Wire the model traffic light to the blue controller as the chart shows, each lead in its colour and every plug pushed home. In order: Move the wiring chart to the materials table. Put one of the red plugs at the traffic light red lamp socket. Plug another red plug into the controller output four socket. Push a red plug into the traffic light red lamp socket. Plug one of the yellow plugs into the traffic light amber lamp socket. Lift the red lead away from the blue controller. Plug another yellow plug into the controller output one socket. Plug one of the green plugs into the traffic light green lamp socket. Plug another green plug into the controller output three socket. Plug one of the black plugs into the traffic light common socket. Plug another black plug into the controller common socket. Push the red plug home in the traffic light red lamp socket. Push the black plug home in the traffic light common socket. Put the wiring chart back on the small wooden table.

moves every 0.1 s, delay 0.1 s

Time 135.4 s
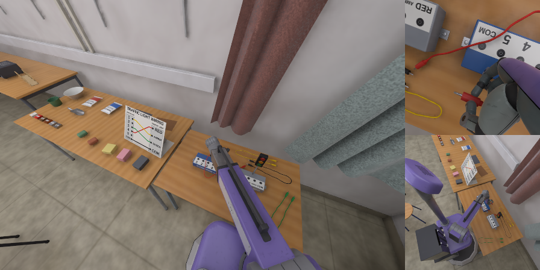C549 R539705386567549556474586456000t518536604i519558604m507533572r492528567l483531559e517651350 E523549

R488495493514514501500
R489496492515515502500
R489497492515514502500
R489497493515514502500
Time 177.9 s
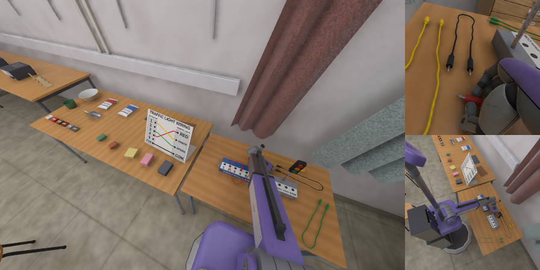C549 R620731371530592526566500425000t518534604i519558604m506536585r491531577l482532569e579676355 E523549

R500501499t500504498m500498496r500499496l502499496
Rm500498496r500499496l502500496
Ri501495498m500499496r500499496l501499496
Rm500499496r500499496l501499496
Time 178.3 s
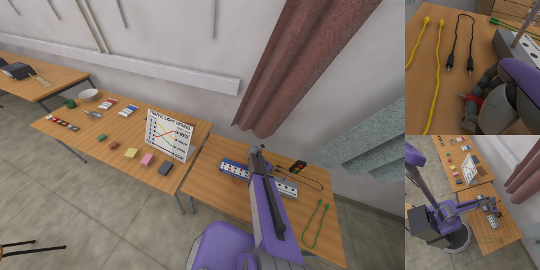C549 R620731371530592526566500425000t518536604i519558604m506533581r492530573l484531564e579676355 E523549

Rm500499496r500499496l500500497
Rm500499496r500499496
Rm500499496r500499496l500501499
hold
R500499499
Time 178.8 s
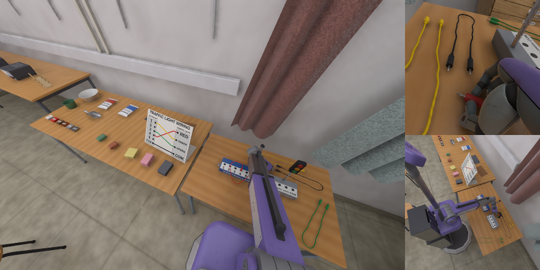C549 R620731371530592526566500425000t519536604i519558604m506532575r492528568l483531559e579676355 E523549

R501497499m500501498r500500498l501500500
R501495500
R501490500m500501500r500501498
R500486500l500500501
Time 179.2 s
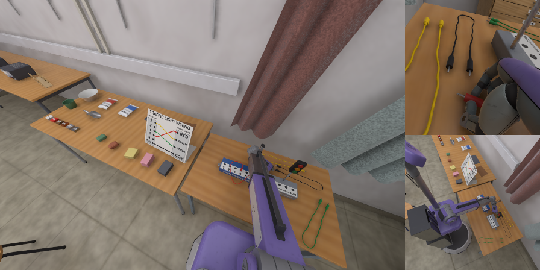C549 R620730371530592526566500425000t518536604i519558604m507533572r492528567l484531559e579675355 E523549

R498486500503502501500m500500502l500500502
R496489502506505502500
R494490502510509504500
R493488501513511505500
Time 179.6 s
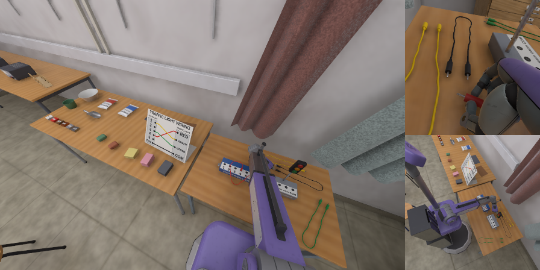C549 R619725372529591530563505423000t518536604i519558604m507533574r492529567l483531559e578671354 E523549

R495487499516511507500
R497487497517510507500
R499487495517510508500
R499485494516509508500
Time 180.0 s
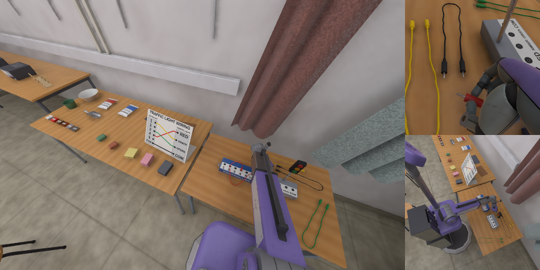C549 R617721373527586544550526418000t518536604i519558604m507533574r492529567l483531559e580664350 E523549

R498483493516509508500
R497483493516509508500
R495484494517509508500
R494485496517509508500
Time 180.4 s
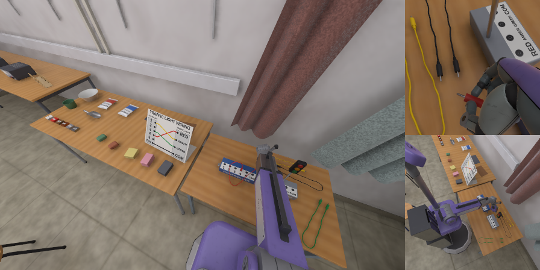C549 R616714371525577558536549420000t518536604i519558604m507533574r492529567l483531559e582656342 E523549

R493486498517509508500
R492486501517508508500
R491486503518507509500
R490486504518506509500
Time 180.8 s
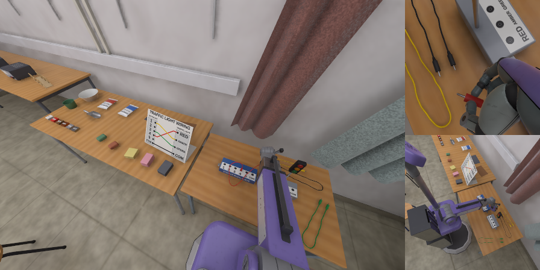C549 R613709372525565572521569430000t518536604i519558604m507533574r492529567l483531559e583651333 E523549

R491487504518505509500
R492488504518504509500m500500499r500500498l501500500
R494492503518504509500r500500497
R496497502518505510500
